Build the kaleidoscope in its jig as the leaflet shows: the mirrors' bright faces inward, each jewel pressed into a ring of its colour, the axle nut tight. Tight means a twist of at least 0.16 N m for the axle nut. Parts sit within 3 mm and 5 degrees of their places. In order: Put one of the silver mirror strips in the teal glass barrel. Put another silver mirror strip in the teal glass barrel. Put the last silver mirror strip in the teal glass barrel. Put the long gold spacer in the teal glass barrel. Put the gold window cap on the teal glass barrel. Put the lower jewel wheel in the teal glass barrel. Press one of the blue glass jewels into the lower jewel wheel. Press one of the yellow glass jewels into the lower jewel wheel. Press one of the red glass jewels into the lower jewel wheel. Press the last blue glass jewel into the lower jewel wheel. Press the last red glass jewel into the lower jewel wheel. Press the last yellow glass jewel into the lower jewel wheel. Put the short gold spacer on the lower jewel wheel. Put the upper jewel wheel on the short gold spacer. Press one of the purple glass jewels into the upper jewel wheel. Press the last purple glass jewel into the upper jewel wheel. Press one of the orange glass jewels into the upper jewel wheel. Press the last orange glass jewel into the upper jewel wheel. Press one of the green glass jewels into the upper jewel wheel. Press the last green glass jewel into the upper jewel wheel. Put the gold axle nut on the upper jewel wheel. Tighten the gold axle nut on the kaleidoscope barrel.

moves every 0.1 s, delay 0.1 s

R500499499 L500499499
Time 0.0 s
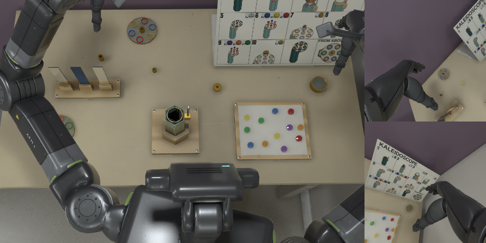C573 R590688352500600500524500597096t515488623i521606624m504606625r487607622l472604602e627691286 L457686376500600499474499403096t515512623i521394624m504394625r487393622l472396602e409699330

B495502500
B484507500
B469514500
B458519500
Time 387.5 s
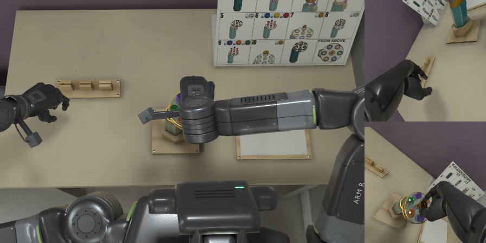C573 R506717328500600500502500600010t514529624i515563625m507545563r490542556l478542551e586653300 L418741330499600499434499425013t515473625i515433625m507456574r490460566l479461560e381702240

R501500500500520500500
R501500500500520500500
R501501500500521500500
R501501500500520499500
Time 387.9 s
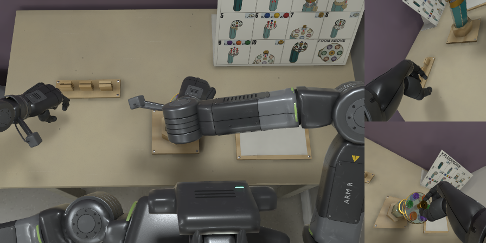C573 R506717328500600500531500595010t514529624i515563625m507545563r490542556l478542551e578651300 L418741330498600499434498425013t515473625i515433625m507456574r490460566l479461560e381702240

R501500500500520499500
R501500500500520500500
R501500500500518500500t503514496
R501501500500514500500
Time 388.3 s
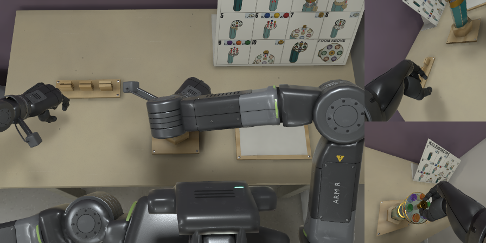C573 R507717328501600500557499582010t514529624i515563625m507545563r490542556l478542551e570650300 L418741330499600499434499425013t515473625i515433625m507456574r490460566l479461560e381702240

R501501500500508500500
hold
hold
R501499500
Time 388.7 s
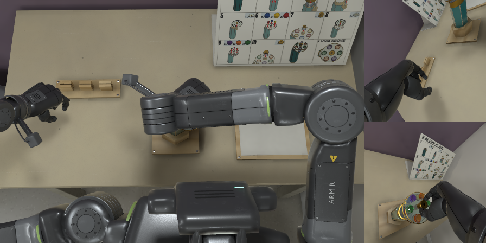C573 R507717328501600501565499576010t515530624i515564625m507545563r490542556l478542551e566650300 L418741330499600499434499425013t515473625i515433625m507456574r490460566l479461560e381702240

hold
R501498501
hold
R501497500
R501497500
R501497500
R501496501
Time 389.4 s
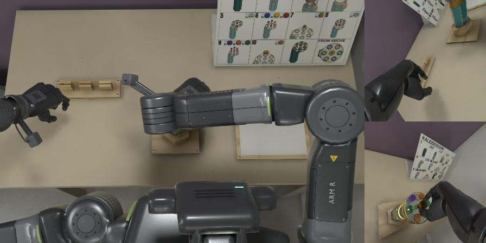C573 R507717328501600500565499576010t515529624i515564625m507545563r490542556l478542551e567650300 L418741330499600499434499425013t515473625i515433625m507456574r490460566l479461560e381702240

hold
R501499500
hold
hold
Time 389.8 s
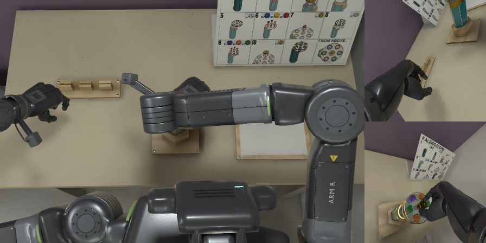C573 R507717328501600500565499576010t516529624i515564625m507545563r490542556l478542551e566650300 L418741330499600499434499425013t515473625i515433625m507456574r490460566l479461560e381702240

R501499499
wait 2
Rt501509498i502491498
Rt500501499i500499499m500500502r500500501l500500501
Rt500495500i500505500r500499502l500499502
Rt497496500i502504500m500500503r500499503
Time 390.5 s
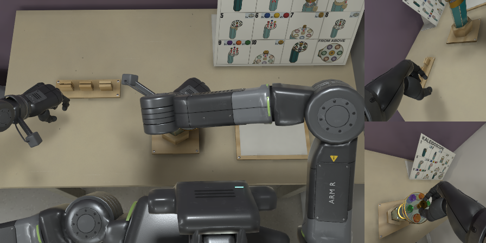C573 R507717328501600500565499576011t515529624i515564626m507545563r490542556l478542551e566650300 L418741330499600499434499425013t515473625i515433625m507456574r490460566l479461560e381702240

Rt491498500i508501500l501499502
Rt487503500i513497500m500500502r500500502
Rt486507500i513493500m500500502r500500502l501500502
Rt493508500i508493500
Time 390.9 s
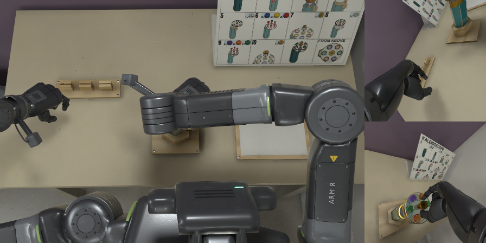C573 R507717328501600500565499576015t507526624i523567626m507545566r490541559l478541553e566650300 L418741330499600499434499425013t515473625i515433625m507456574r490460566l479461560e381702240

Rt500509500i500491499m500500502
Rt507511499i495490498r500500501
Rt508510499i494490497
Rt509507499i496494498
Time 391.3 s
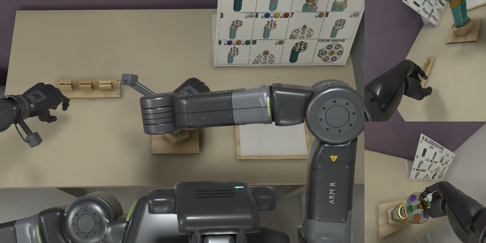C573 R507717328501600500565499576002t501534625i529557625m507545569r490541561l479541555e566650300 L418741330499600499434499425013t515473625i515433625m507456574r490460566l479461560e381702240

Rt509506499i496494498l500500501
Rt509505499i495495498
Rt510506498i494495497m500500501
Rt511507498i494494497r500500501
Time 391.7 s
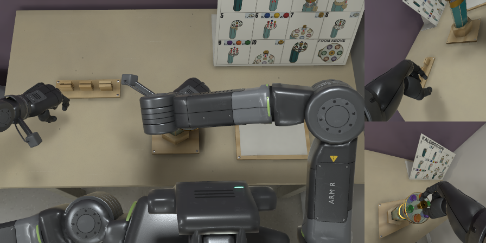C573 R507717328501600500565499576004t504533625i526559626m507545569r490541561l478541556e566650300 L418741330499600499434499425013t515473625i515433625m507456574r490460566l479461560e381702240

Rt511508498i494494497
Rt510509497i495493497
Rt509510497i496492497
hold
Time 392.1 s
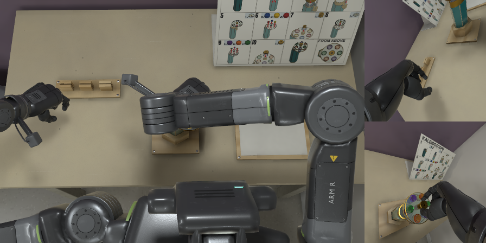C573 R507717328501600500565499576009t512530625i519563626m507545570r490541562l478541556e566650300 L418741330499600499434499425013t515473625i515433625m507456574r490460566l479461560e381702240

Rt502498500i498502500
Rt500495500i499505500
Rt498495500i500505500
Rt493498500i505502500
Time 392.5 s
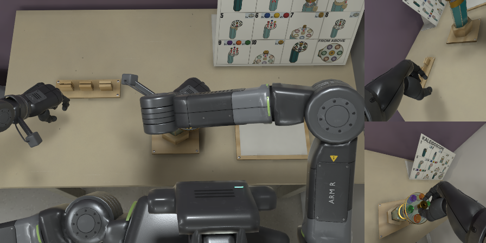C573 R507717328501600500565499576013t516528625i516565625m507545570r490541562l478541556e566650300 L418741330499600499434499425013t515473625i515433625m507456574r490460566l479461560e381702240

Rt488502500i511498500
Rt486506500i514494500
Rt489508500i510492500
Rt497509499i503492499
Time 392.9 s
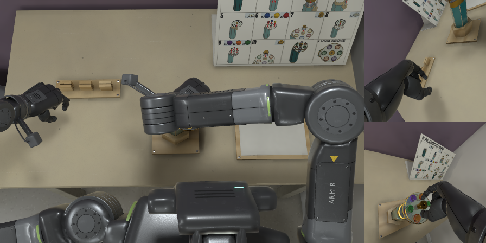C573 R507717328501600500565499576013t505527625i526566626m507545570r490541562l478541556e567650300 L418741330499600499434499425013t515473625i515433625m507456574r490460566l479461560e381702240

Rt504510499i496490498
Rt508511499i494490498
Rt509506500i495493499
Ri496494498
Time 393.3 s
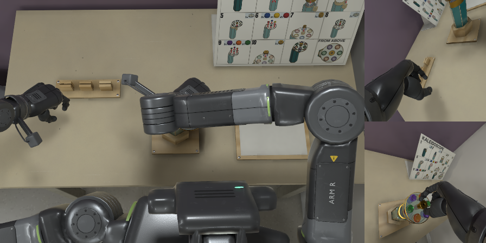C573 R507717328501600500565499576002t501535624i528558625m507545570r490541562l478541556e566650300 L418741330499600499434499425013t515473625i515433625m507456574r490460566l479461560e381702240

Rt510506499i496494497
Rt510506498i495494497
Rt511506498i494494497
Rt512507497i494494497
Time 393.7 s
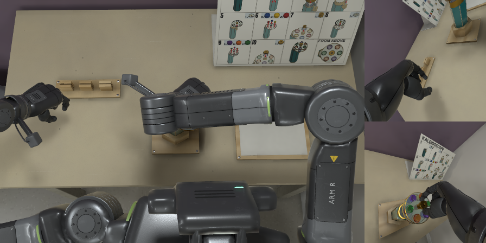C573 R507717328501600500565499576005t504533625i526559626m507545570r490541562l478541556e566650300 L418741330499600499434499425013t515473625i515433625m507456574r490460566l479461560e381702240

Ri494493497
Rt510510497i495492497
Rt508511497
Rt503500500i497501500
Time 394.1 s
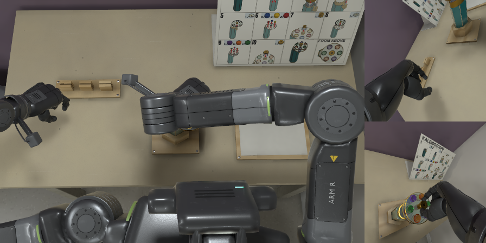C573 R507717328501600500565499576010t512529624i518563625m507545570r490541562l478541556e566650300 L418741330499600499434499425013t515473625i515433625m507456574r490460566l479461560e381702240

Rt501497500i499504500
Rt500496500i500504500
Rt497497500i504503500
Rt490500500i509500500
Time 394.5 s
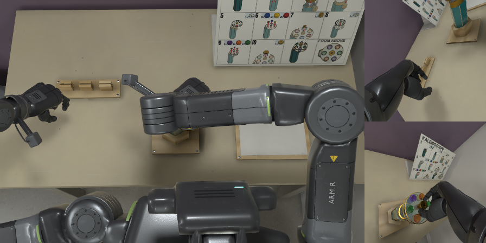C573 R507717328501600500565499576014t515527625i515567625m507545570r490541562l478541556e566650300 L418741330499600499434499425013t515473625i515433625m507456574r490460566l479461560e381702240

Rt486504500i513496500
Rt486507500i512493500
Rt494508500i506492500
Rt502510499i499491498
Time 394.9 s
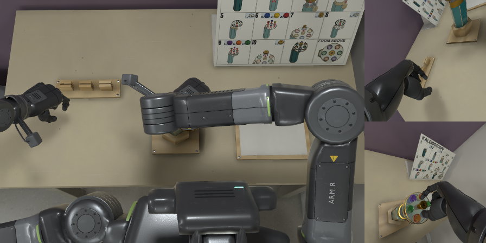C573 R507717328501600500565499576011t502528625i528564626m507545570r490541562l478541556e566650300 L418741330499600499434499425013t515473625i515433625m507456574r490460566l479461560e381702240

Rt508511499i495489498
Rt510507499i495492498
hold
Ri495494497
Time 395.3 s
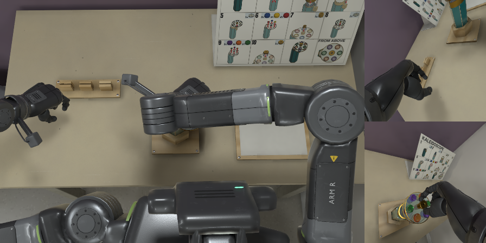C573 R507717328501600500565499576002t503534624i528558626m507545570r490541562l478541556e566650300 L418741330499600499434499425013t515473625i515433625m507456574r490460566l479461560e381702240

Rt509506499i494494497
Rt510507498i494495497
Rt511507498i494494497
Rt511508497i494493497
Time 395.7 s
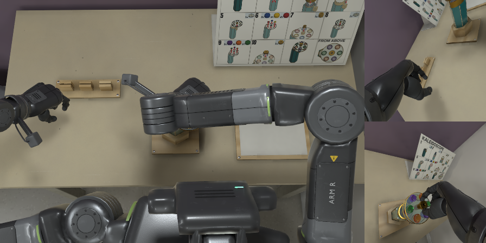C573 R507717328501600500565499576006t505532625i524560625m507545570r490541562l478541556e566650300 L418741330499600499434499425013t515473625i515433625m507456574r490460566l479461560e381702240

Rt511509497i495492497
Ri496491497
Rt505500500i497501500
Rt503498500i499503500
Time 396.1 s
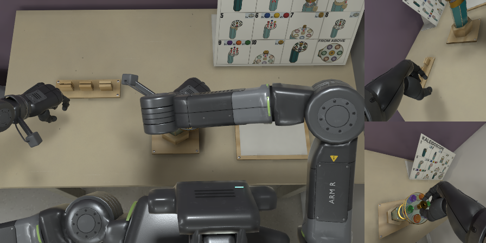C573 R507717328501600500565499576011t514529624i516563625m507545570r490541562l478541556e566650300 L418741330499600499434499425013t515473625i515433625m507456574r490460566l479461560e381702240

Rt501496500i499504500
Rt499497500i502503500
Rt493499500i507501500
Rt487503500i512497500
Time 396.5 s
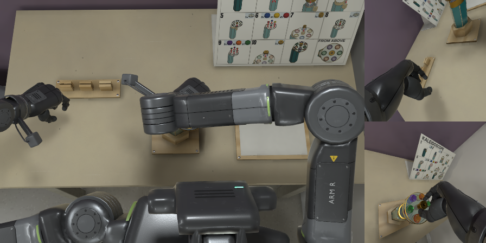C573 R507717328501600500565499576016t515525625i515567625m507545570r490541562l478541556e566650300 L418741330499600499434499425013t515473625i515433625m507456574r490460566l479461560e381702240

Rt485507500i513494500
Rt491508500i509493500
Rt499509499i502492499
Rt506510499i496490498
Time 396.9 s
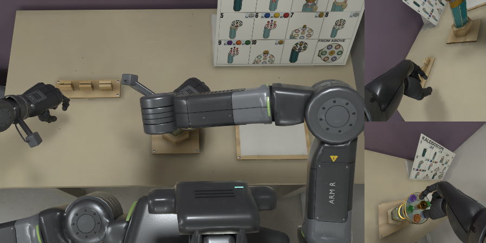C573 R507717328501600500565499576009t500530625i530563626m507545570r490541562l478541556e566650300 L418741330499600499434499425013t515473625i515433625m507456574r490460566l479461560e381702240

Rt508510498i494489497
Rt508506500i495493498
Rt509506500
Ri495495498
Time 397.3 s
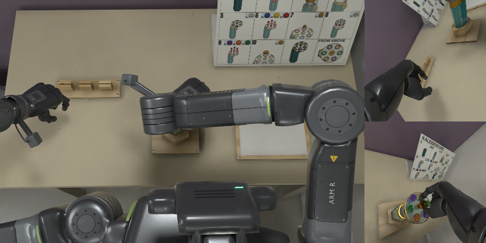C573 R507717328501600500565499576002t502534624i527558625m507545570r490541562l478541556e566650300 L418741330499600499434499425013t515473625i515433625m507456574r490460566l479461560e381702240

Rt511506498i495495497
Rt511507498i494495497
Rt511507497i494494497
Rt510509497i494493497
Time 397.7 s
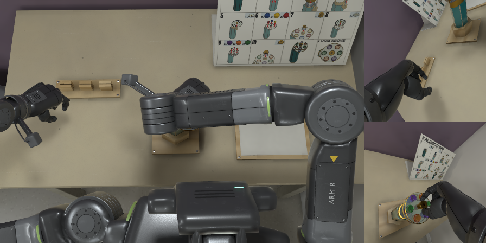C573 R507717328501600500565499576007t506531625i524561625m507545570r490541562l478541556e566650300 L418741330499600499434499425013t515473625i515433625m507456574r490460566l479461560e381702240

Rt510509497
Rt508510497i497491497
Rt503499500i497501500
Rt502496500i499504500
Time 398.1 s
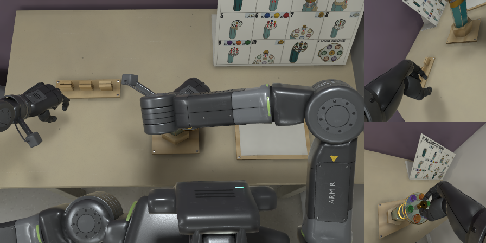C573 R507717328501600500565499576010t514529624i516563625m507545570r490541562l478541556e566650300 L418741330499600499434499425013t515473625i515433625m507456574r490460566l479461560e381702240

R501500500t500496500i500505500
Rt496498500i505503500
Rt489501500i510499500
Rt486505500i514495500
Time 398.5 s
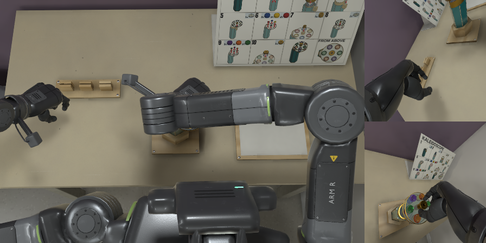C573 R507717328501600500565499576016t513525625i518568625m507545570r490541562l478541556e566650300 L418741330499600499434499425013t515473625i515433625m507456574r490460566l479461560e381702240

Rt488507500i512493500
Rt495508500i504492500
Rt503510499i498490498
Rt508511499i494489498
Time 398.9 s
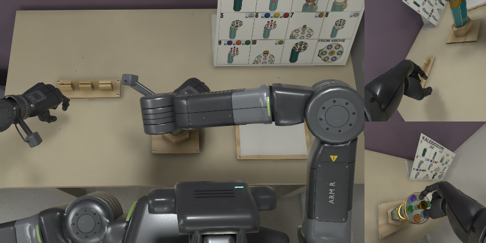C573 R507717328501600500565499576007t500531625i531561626m507545570r490541562l478541556e566650300 L418741330499600499434499425013t515473625i515433625m507456574r490460566l479461560e381702240

Rt509507499i495493498
Rt509506499
Rt509506499i495494497
Rt510506499
